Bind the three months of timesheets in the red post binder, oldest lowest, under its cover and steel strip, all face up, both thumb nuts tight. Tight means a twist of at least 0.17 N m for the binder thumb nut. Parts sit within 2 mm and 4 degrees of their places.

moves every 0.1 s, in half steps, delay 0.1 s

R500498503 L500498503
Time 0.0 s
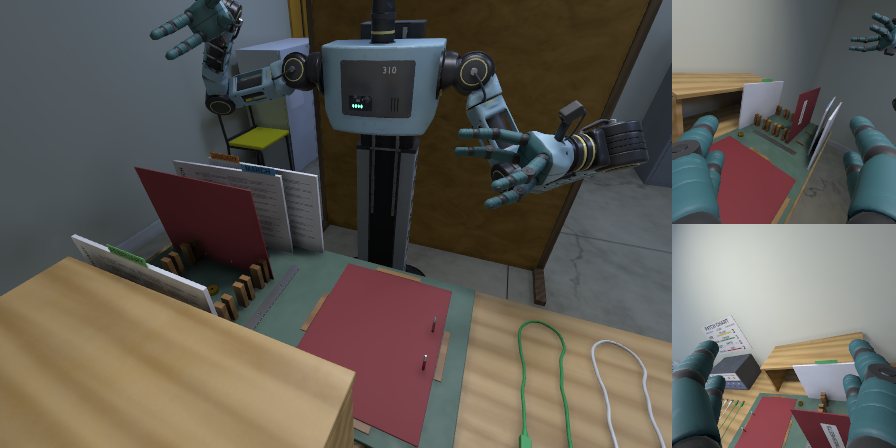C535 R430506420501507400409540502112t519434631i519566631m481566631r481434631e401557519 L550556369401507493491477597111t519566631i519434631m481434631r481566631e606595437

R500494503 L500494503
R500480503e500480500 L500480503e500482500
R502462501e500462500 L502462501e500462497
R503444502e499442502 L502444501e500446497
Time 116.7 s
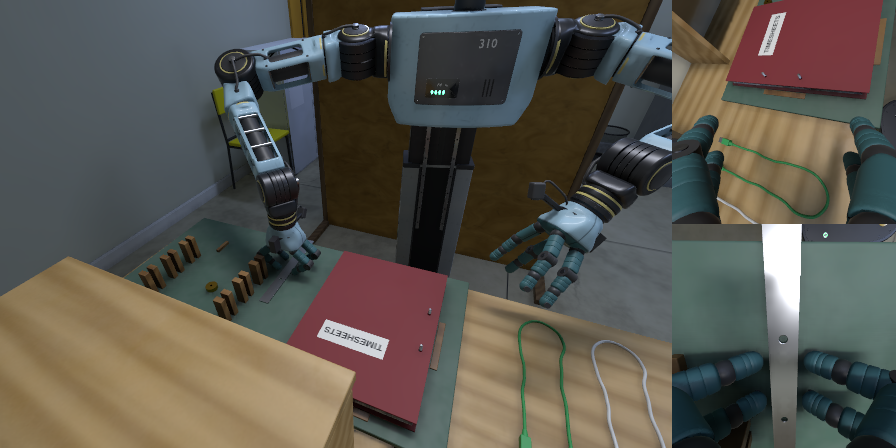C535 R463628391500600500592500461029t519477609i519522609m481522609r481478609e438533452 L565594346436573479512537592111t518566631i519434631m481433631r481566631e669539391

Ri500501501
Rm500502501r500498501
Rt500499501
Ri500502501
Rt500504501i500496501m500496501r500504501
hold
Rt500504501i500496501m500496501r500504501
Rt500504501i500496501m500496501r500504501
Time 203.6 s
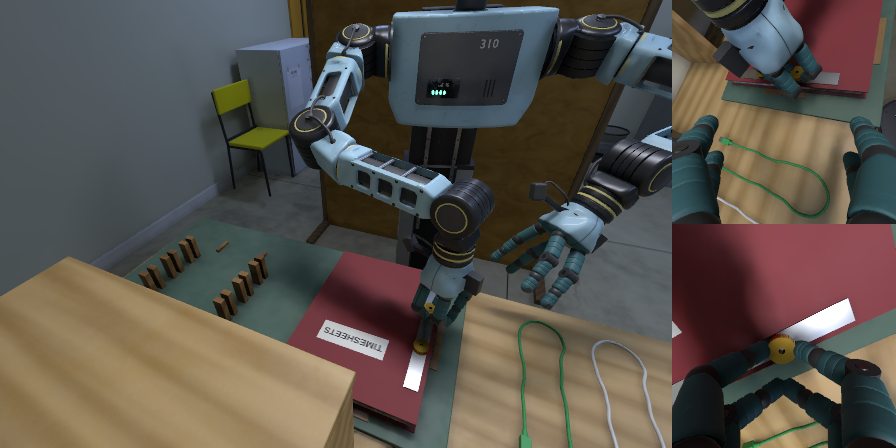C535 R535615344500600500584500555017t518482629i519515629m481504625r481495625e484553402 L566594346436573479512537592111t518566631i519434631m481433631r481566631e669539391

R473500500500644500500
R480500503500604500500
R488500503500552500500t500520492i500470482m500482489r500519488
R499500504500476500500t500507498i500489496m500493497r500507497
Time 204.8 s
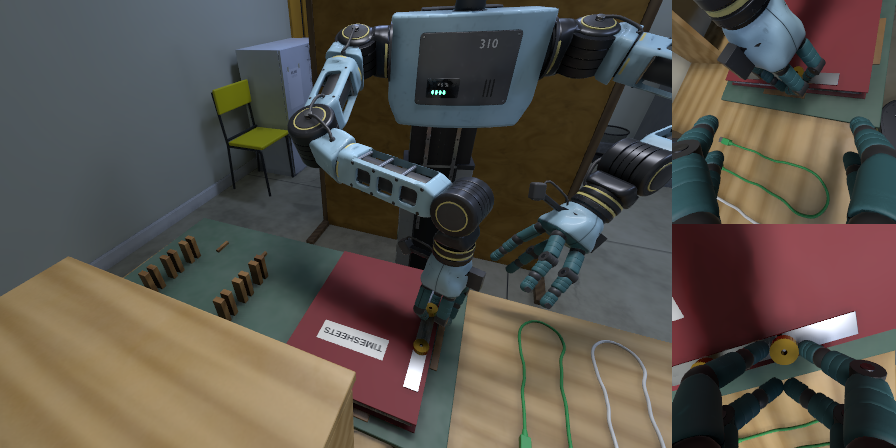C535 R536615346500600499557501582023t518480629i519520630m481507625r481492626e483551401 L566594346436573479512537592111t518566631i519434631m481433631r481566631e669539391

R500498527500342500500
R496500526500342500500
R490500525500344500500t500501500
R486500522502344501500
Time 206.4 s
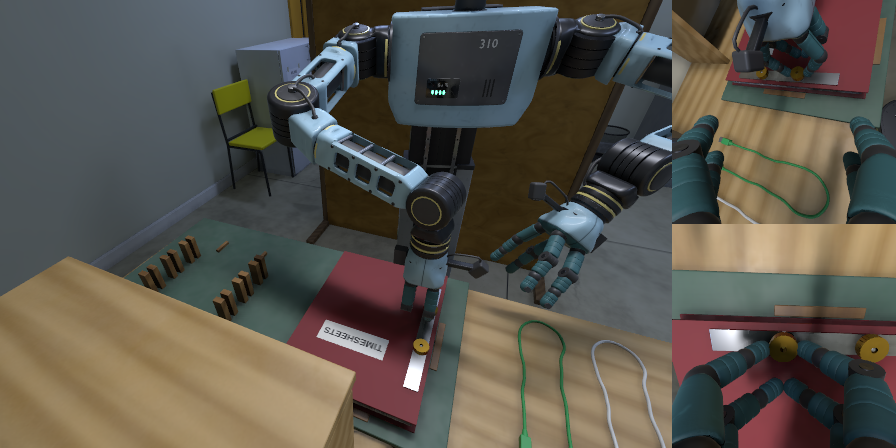C535 R528615349500600500474500403021t519481629i519519630m481507625r481492626e474541402 L566594346436573479512537592111t518566631i519434631m481433631r481566631e669539391

R497498493500446500500t500498501i500502501m500510505r500490505
R500498507500520500500t500508498i500486496m500495500r500505500
R500500517500582500500t500518493i500471487m500480491r500521490
R504500522500624500500t500519492i500469484m500474486r500526485
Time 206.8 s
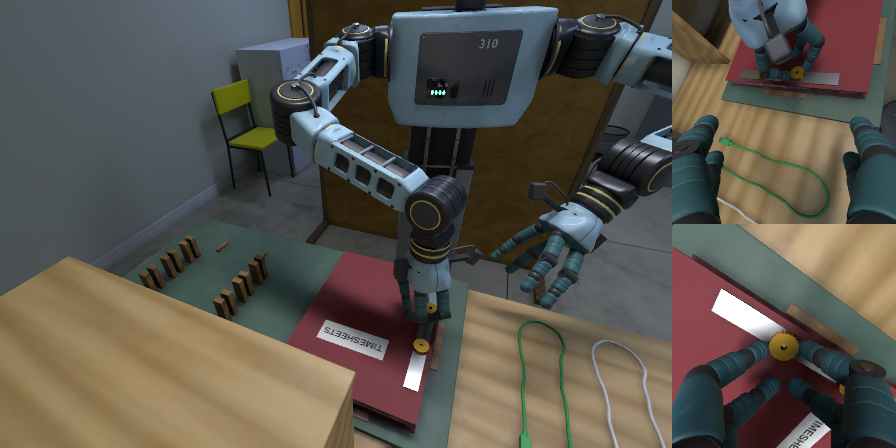C535 R527614347500600500514500401021t519481630i519518630m481511628r481488628e475540401 L565594346436573479512537592111t518566631i519434631m481433631r481566631e669539391

R507498525498642499500t500521490i500467481m500477485r500524484
R513498524498648499500t500522489i500466479m500476483r500525482
R518498520498650499500t500523489i500466479m500475483r500526482
R521498515500652500500t501522489i500467480m500476483r500525483
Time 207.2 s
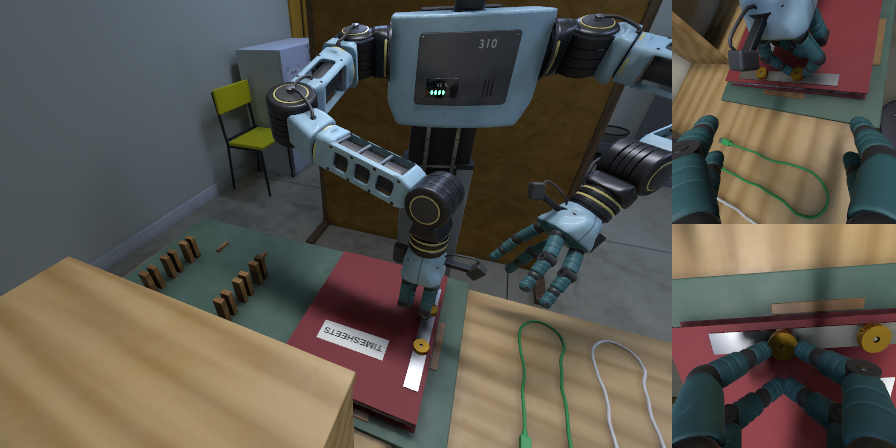C535 R528615351500600500446500416017t518483629i519516629m481505626r481495627e474542402 L565594346436574479512537592111t518566631i519434631m481433631r481566631e669539391

R523498509500652500500m500477484
R524498505500654500500t501521490i500468481r500524484
R524498500498654499500
R523498492498654499500
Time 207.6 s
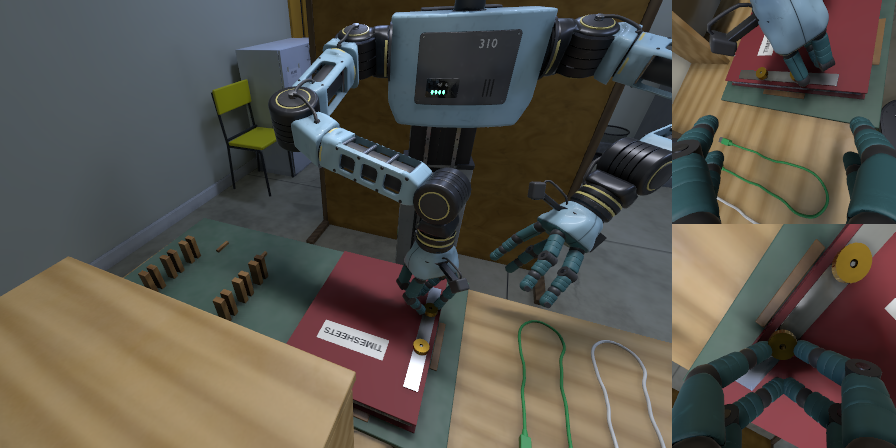C535 R531615354499600500401500484017t518483629i519516629m481504626r481495627e475544402 L566594346436573479512537592111t518566631i519434631m481433631r481566631e669539391

R519500487498652499500
R517500483498652499500
R512500479497652500500m500478485r500523484
R506498477499654502500
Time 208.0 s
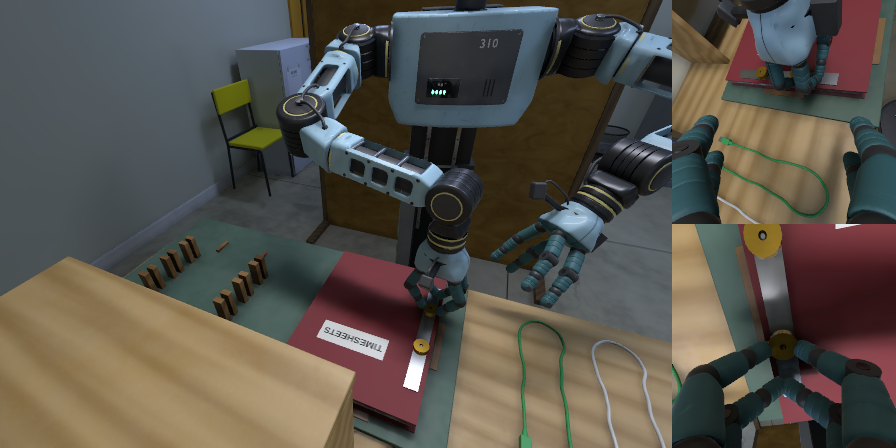C535 R536615352500600500422500563017t518483629i519516629m481504626r481495627e478547402 L566594346436573479512537592111t518566631i519434631m481433631r481566631e669539391

R500498476500654500500
R494498474500654500500
R489500475497652500500i500469481
R484500478499652502500
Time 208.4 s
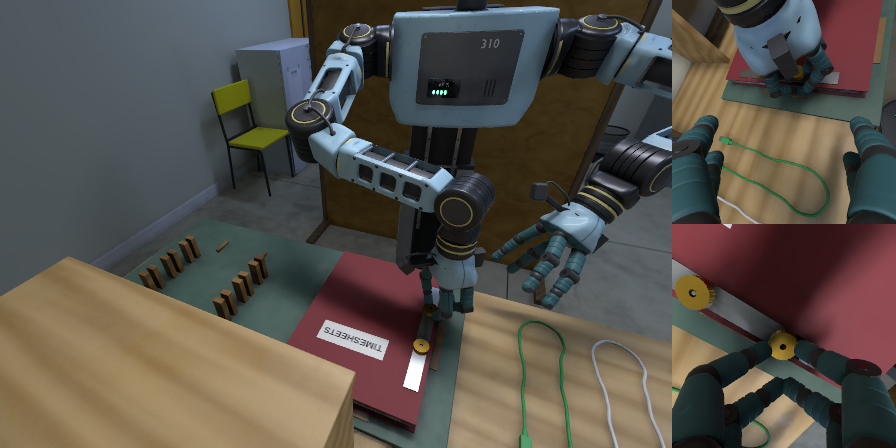C535 R538615349500600500495500600017t518483629i519516629m481505626r481495627e482550401 L566594346435573479512537592111t518566631i519434631m481433631r481566631e669539391

R480500480499652502500
R474500484500652500500
R473498490500652500500
R469498495500652500500
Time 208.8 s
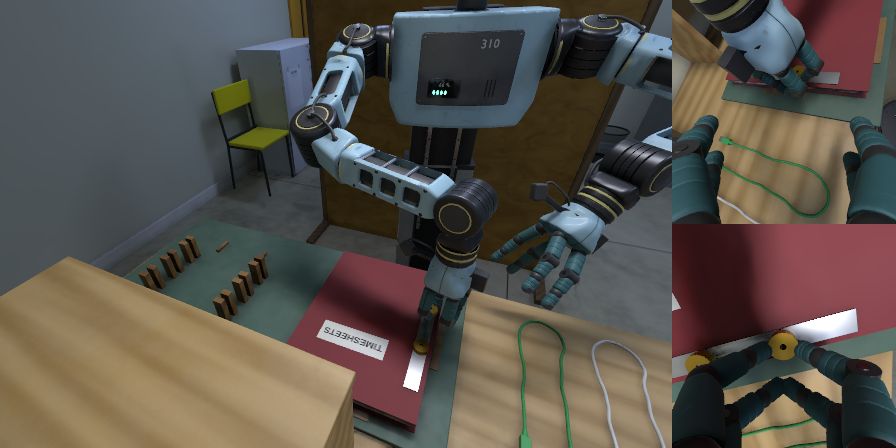C535 R536615344500600500571500571017t518483629i519516629m481504626r481495627e484552401 L566594346436573479512537592111t518566631i519434631m481433631r481566631e669539390

R467500501499652502500
R468500507500652500500i500467481
R472498512500646500500
R479498512500606500500
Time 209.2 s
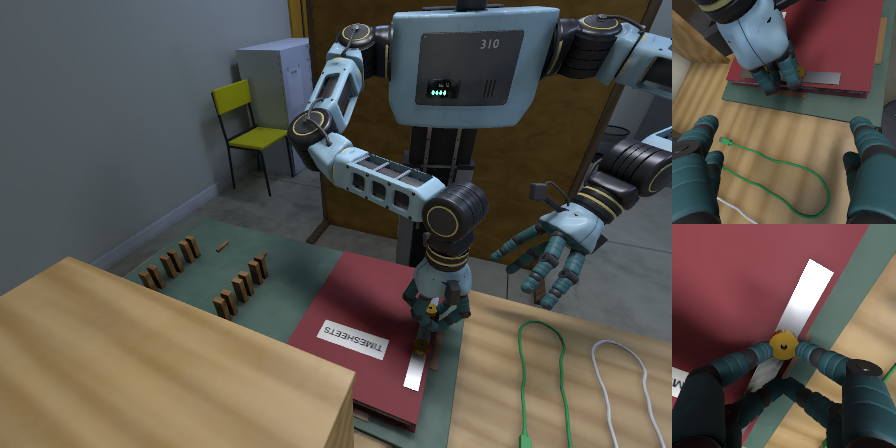C535 R532615343500600499600500494017t518484629i519517630m481504626r481495627e483554403 L566594346436573479512537592111t518566631i519434631m481433631r481566631e669539391

hold
R494500508502526501500
Rt500519491
hold
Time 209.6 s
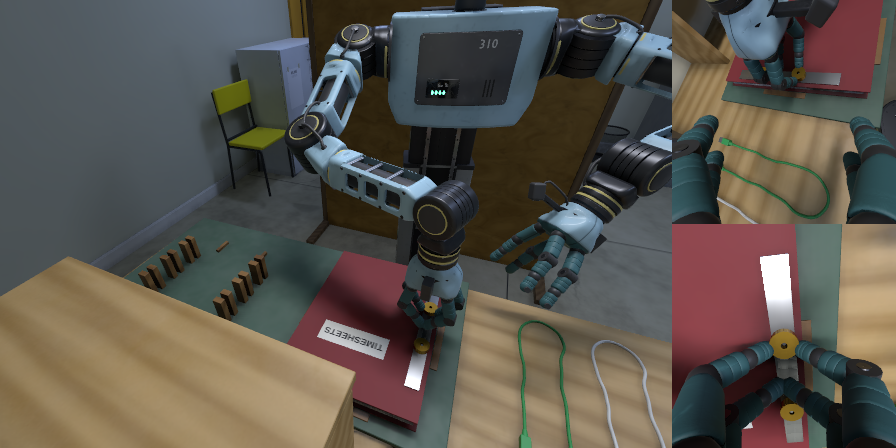C535 R530615344500600499587499451016t519484629i519517630m481504626r481495627e482556404 L565594346436573479512537592111t518566631i519434631m481433631r481566631e669539391

R498498506
hold
R504498505500474500500t500510496i500482492m500488493r500512493
R510498503500430500500t501500500i500499500m500501500r500501500
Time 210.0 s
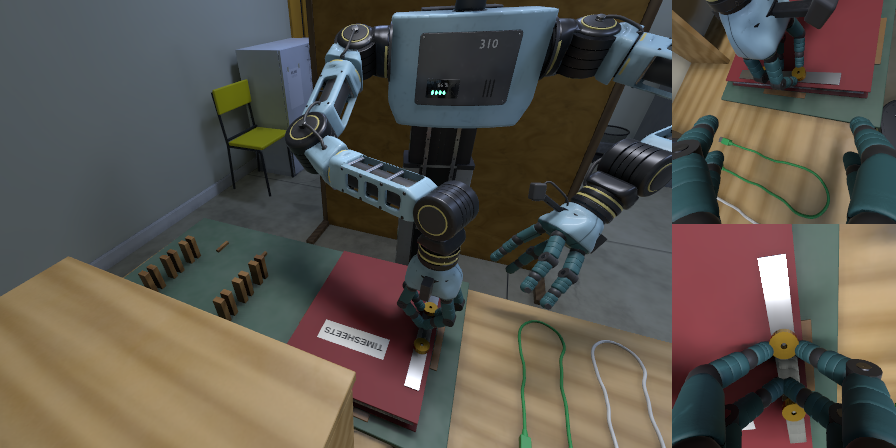C535 R530615344500600500586500449016t518484629i519516630m481505626r481495627e482556404 L565594346436573479512537592111t518566631i519434631m481433631r481566631e669539391

R518498503500388500500t500498500i500502500m500502500r500498500
R521500505500362500500t500497500i500503500m500503500r500497500
R523500509500352500500
R522498511500350500500
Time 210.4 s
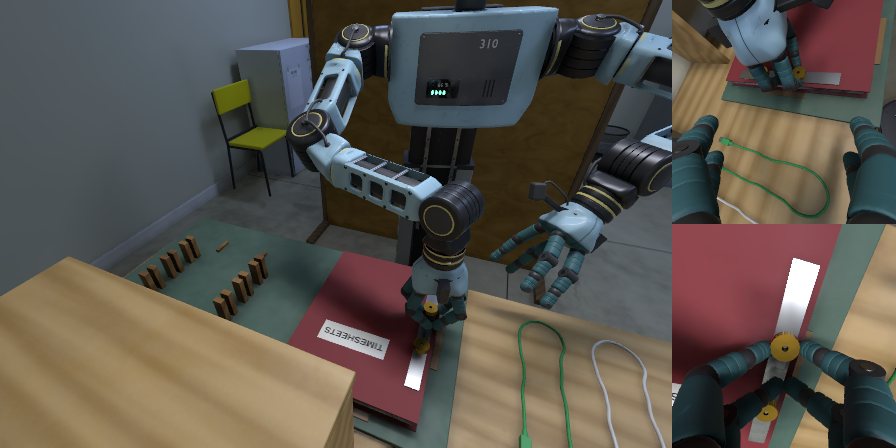C535 R532615344500600500600500496023t518482629i519521630m481507627r481492627e483554403 L566594346436573479512537592111t518566631i519434631m481433631r481566631e669539391

R520498514499350502500t500501500
R518498516500350500500t500502500
R513500519500350500500i500499500m500503501r500496501
R508498523500350500500
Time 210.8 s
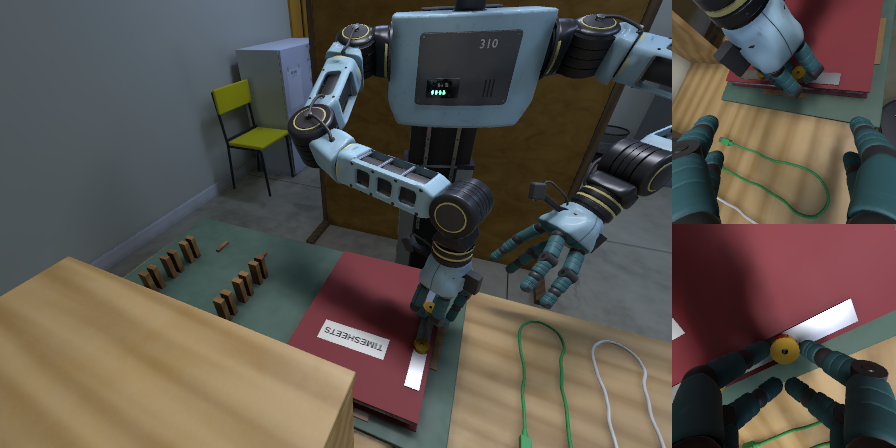C535 R536615345500600500570500571024t518481629i519521630m481508626r481491627e483552401 L565594346436573479512537592111t518566631i519434631m481433631r481566631e669539391

R504498525500348500500m500503501
R500498527500348500500
R494498525500350500500
R490500525500350500500
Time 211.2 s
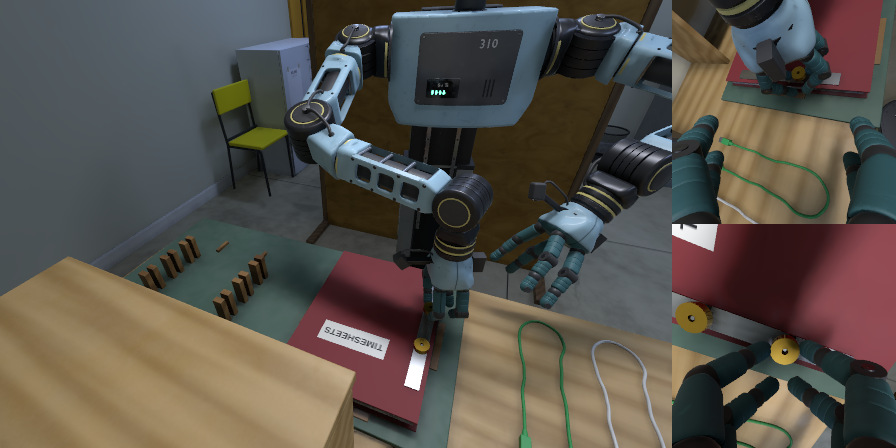C535 R537615349500600500493500600023t518482629i519521630m481511627r481488628e481549401 L565594346436573479512537592111t518566631i519434631m481433631r481566631e669539391

R486500522500350500500
R482498519500350500500
R478498516502350501500
R476498513502350501500t500502500
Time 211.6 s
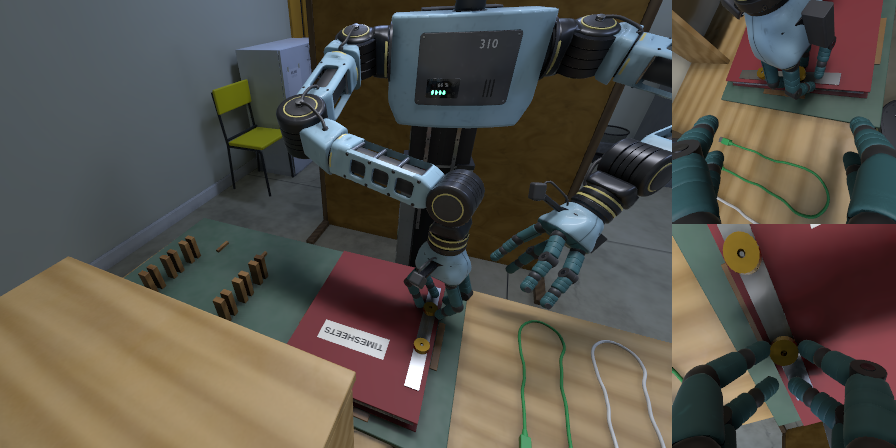C535 R535615352500600499421500562023t518481629i519520630m481511627r481487628e478547402 L566594346436573479512537592111t518566631i519434631m481433631r481566631e669539391

R474498506500350500500
R474500501500350500500
R474500496500350500500
R477500491500348500500t500503499
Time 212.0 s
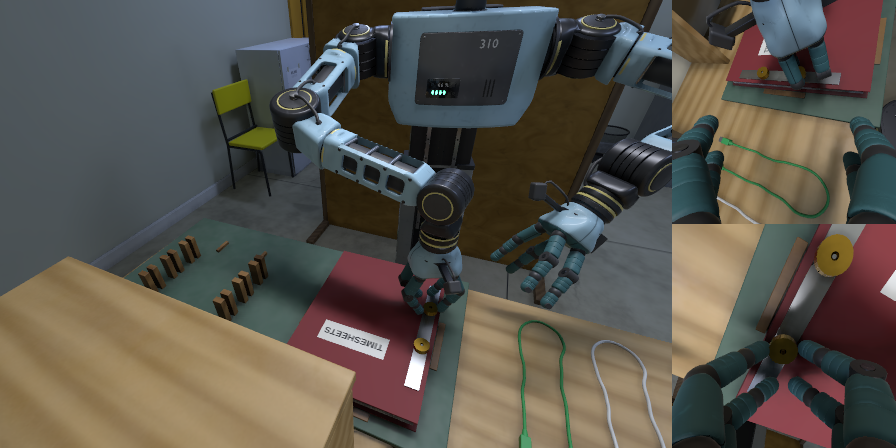C535 R532615353500600500401500483023t519481630i519520630m481511627r481487628e475544402 L566594346436573479512537592111t518566631i519434631m481433631r481566631e669539391

R479500488500348500500
R483498483500350500500t499504499
R488498479500350500500
R491498479499350502500t499504499
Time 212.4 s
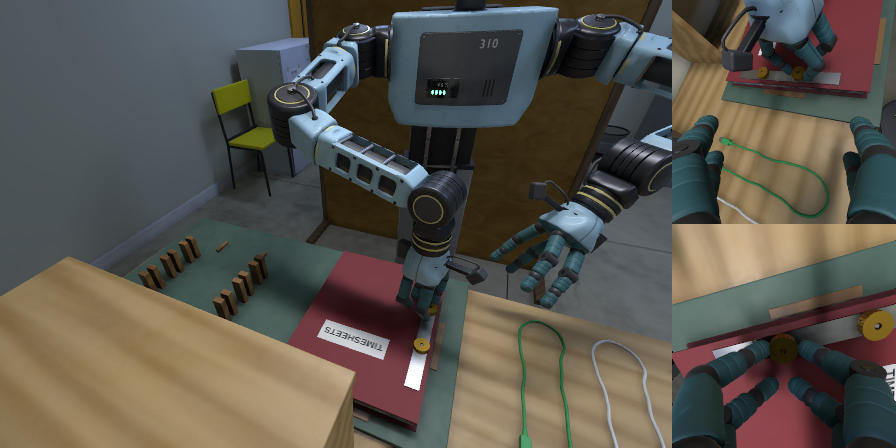C535 R529615351500600500447500415023t519481630i519520630m481511627r481487628e474542402 L566594346436573479512537592111t518566631i519434631m481433631r481566631e669539391

R494498481499374502500
R497498488500420500500
R497498498500486500500t501497501i500497501m500505503r500496503
R499500509500556500500
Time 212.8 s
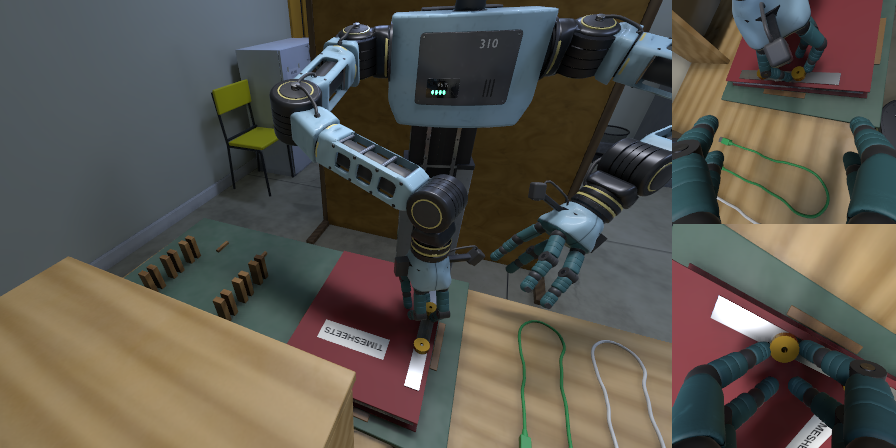C535 R528615348500600500516500401022t518482629i519520630m481511627r481487628e475540401 L566594346436573479512537592111t518566631i519434631m481433631r481566631e669539391

R502500518498606499500t501497502m500504503
R505500523498634499500t500504499i500493498m500495499r500505499
R507498525500646500500t500516494i500477489m500478489r500523489
R513498524500650500500t500526487i500464477m500465477r500535477
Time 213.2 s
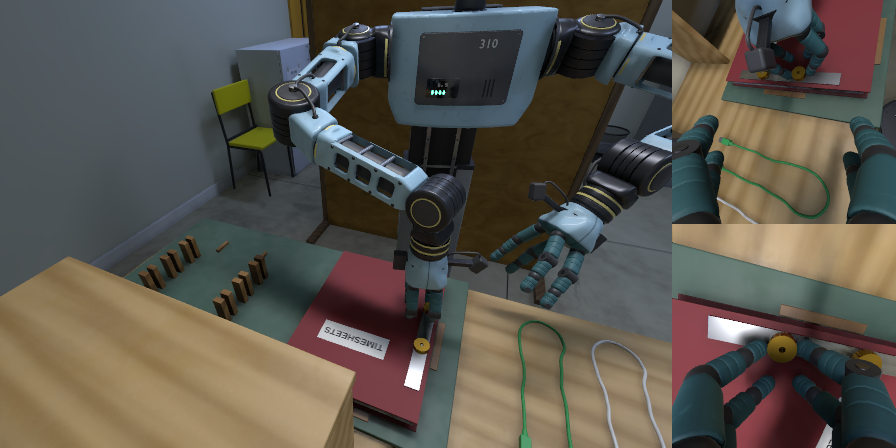C535 R528615350500600500473500404022t519479631i519518631m481515630r481484630e474541402 L565594346436573479512537592111t518566631i519434631m481433631r481566631e669539391

R516498519500652500500t500527486i500462474m500469477r500532477
R520498514498652499500t500527487i500463476m500474482r500527482
R522496511498650499500r500526482
R524498505498650499500
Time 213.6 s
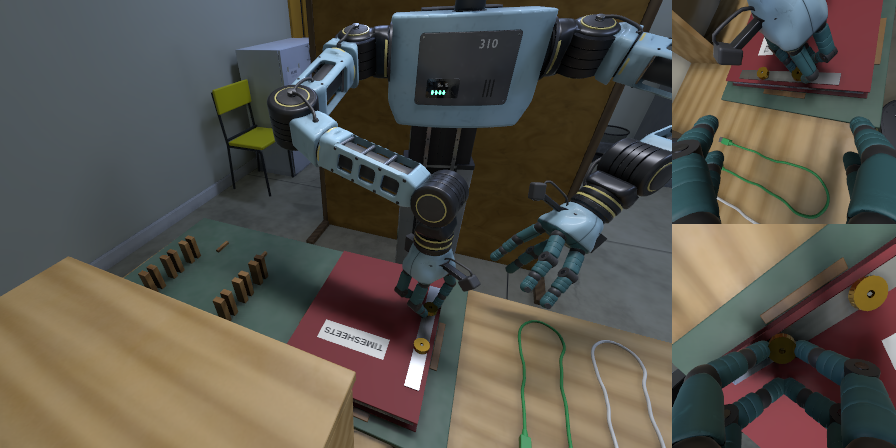C535 R530615353500600500411500455017t518482629i519515630m481505626r481495626e474543402 L565594346436573479512537592111t518566631i519434631m481433631r481566631e669539391

R523498499500650500500t500525488i500464477r500525482
R522498494498652499500i500465478m500475483r500525483
R520498490498652499500t501524489i500466479m500476484r500524484
R518498486498652499500t501523490i500466480m500477485r500523485
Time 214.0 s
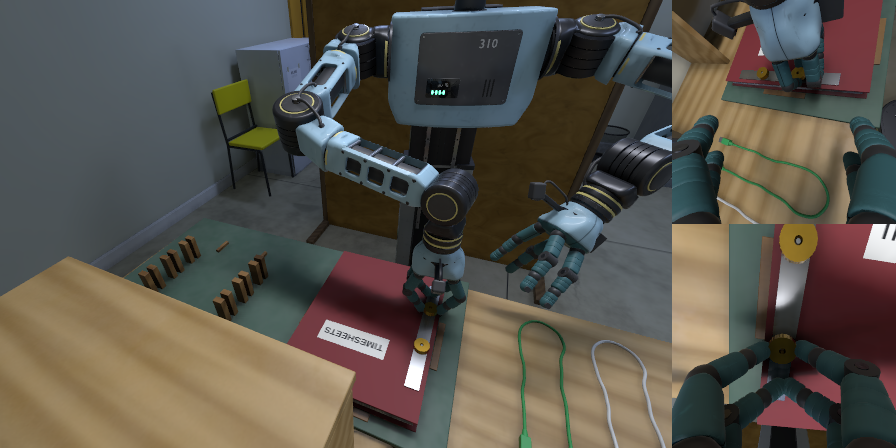C535 R534615353500600500407500536017t518482629i519516630m481505626r481495626e477546402 L565594346436573479512537592111t518566631i519434631m481433631r481566631e669539391

R513498482498650499500i500467480
R508498479500650500500
R502498477500650500500t500521491i500468482m500479487r500521487
R497498476500652500500i500469482
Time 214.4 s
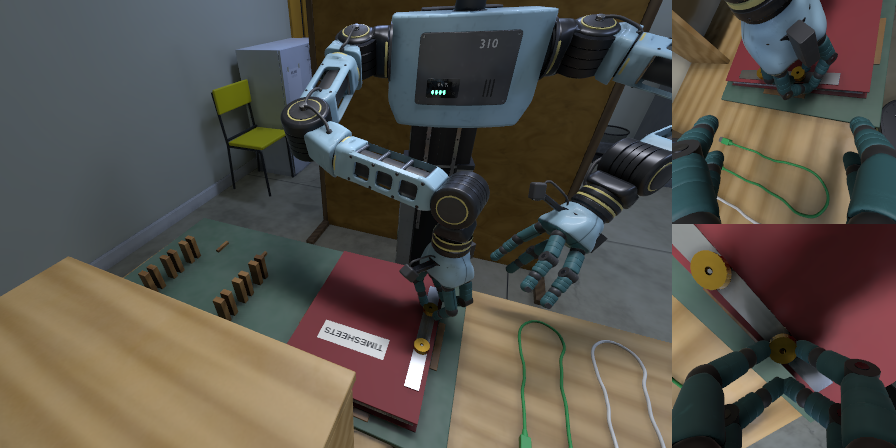C535 R537615350500600500465500593017t519482629i519516630m481505626r481495627e481549401 L566594346436573479512537592111t518566631i519434631m481433631r481566631e669539391

R494498478498652499500t500520492i500469483m500480488r500520488
R488498479497652500500t500519492i500470483m500481488r500519488
R483498483499650502500i500471484m500482489r500519489
R479498485500650500500t500518493i500471485m500482490r500518490
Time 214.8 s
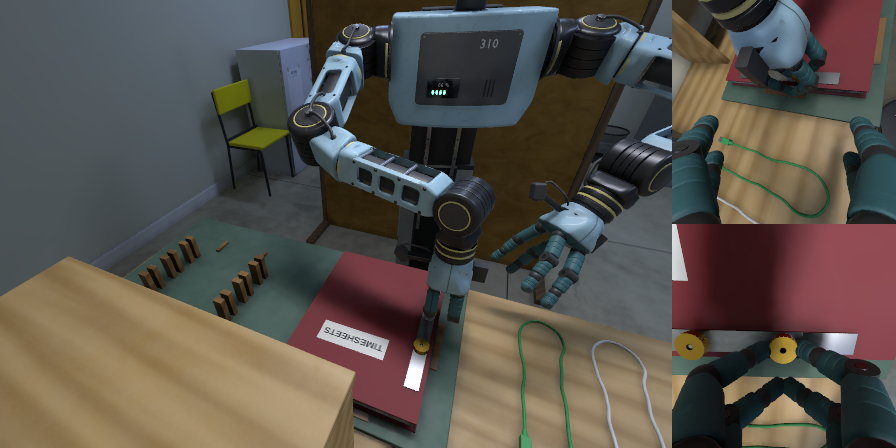C535 R537615346500600500546500589018t518482630i519516630m481505627r481494627e483551401 L566594346436573479512537592111t518566631i519434631m481433631r481566631e669539391

R475498490500650500500i499472485m500483490r500517490
R475498494500652500500
R473498500499652502500t500517494i499473487m500484491r500516491
R472498505500650500500t501516494i499474487m500485491r500515491
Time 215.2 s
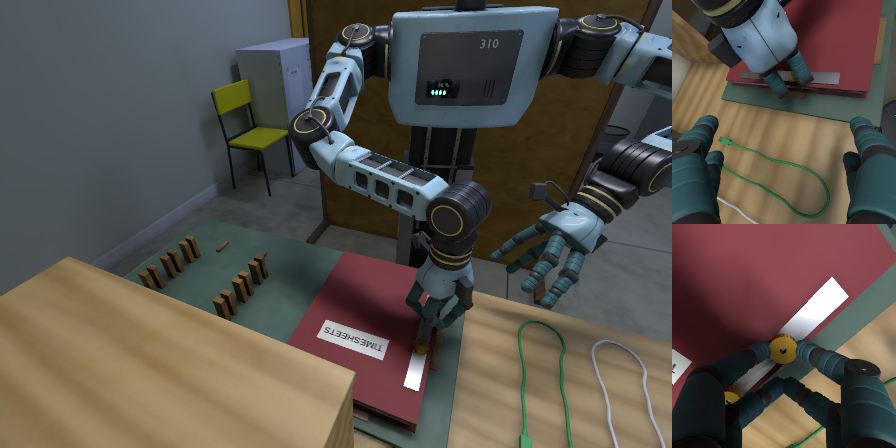C535 R534615344500600500597500525018t518482630i519516630m481505627r481494627e484553402 L566594346436573479512537592111t518566631i519434631m481433631r481566631e669539391

R481498506500600500500t500508497i500486495m500492496r500508496
R495498504500512500500t500499500i500499500m500499500r500501500
R509498501500428500500t500498500i500502500m500502500r500498500
R518500503500378500500t500496500i500503499m500504500r500496500
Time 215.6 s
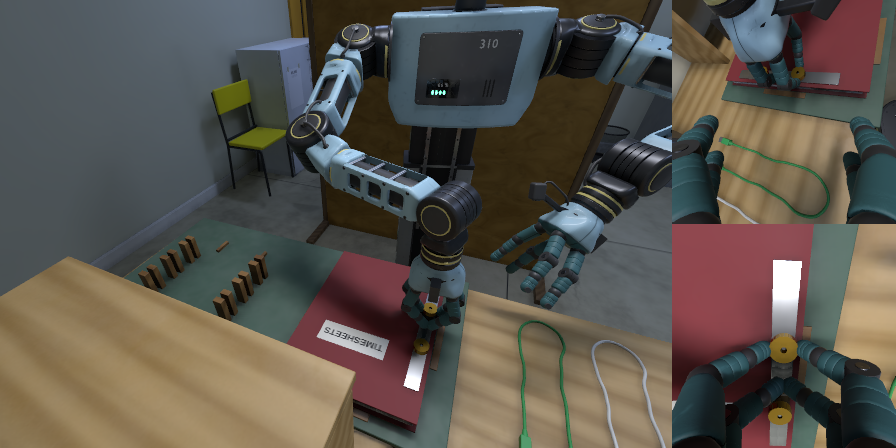C535 R531615344500600500594500467020t518482630i519518631m481506627r481494627e482555404 L566594346436573479512537592111t518566631i519434631m481433631r481566631e669539391

R521500505500358500500i500502499
R520498510499352502500
R520498514499350502500t500501500m500507501r500493501
R517498517500350500500t500501500i500501500m500508502r500492502
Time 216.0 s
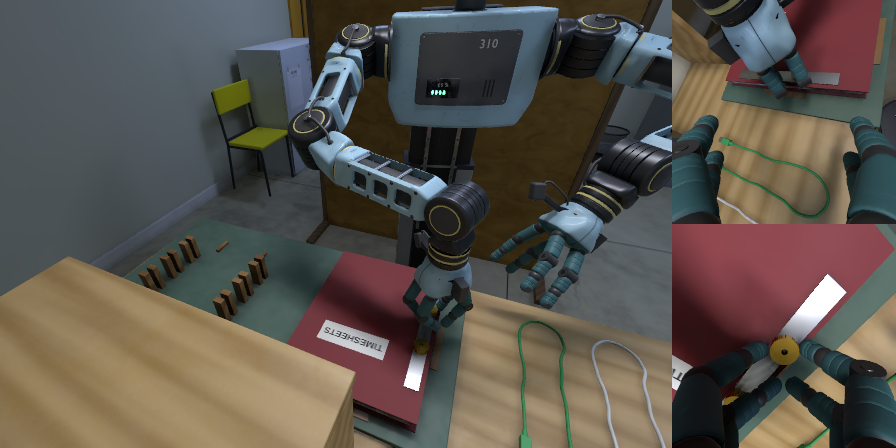C535 R534615344500600500593500537026t518478630i519521630m481509627r481490628e483553402 L566594346436573479512537592111t518566631i519434631m481433631r481566631e669539391

R514500522500350500500t500500501m500510503r500491503
R510498524500350500500t500499501m500508503r500493503
R504498525500350500500t500498501i500501501m500506502r500495502
R500498524502348501500m500504501r500496501
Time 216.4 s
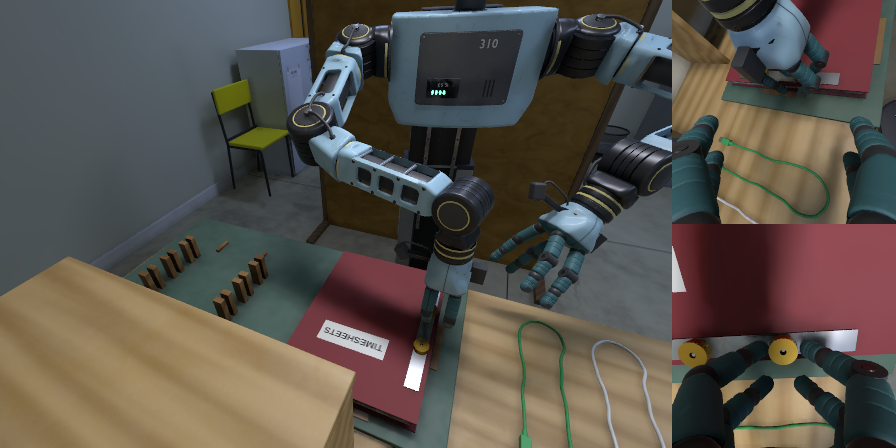C535 R537615347500600499535501594027t518478631i519522630m481518630r481481630e483550401 L566594346436573479512537592111t518566631i519434631m481433631r481566631e669539391

R494498525502348501500
R490498525500350500500
R486500522500350500500
R482498519500350500500m500501500
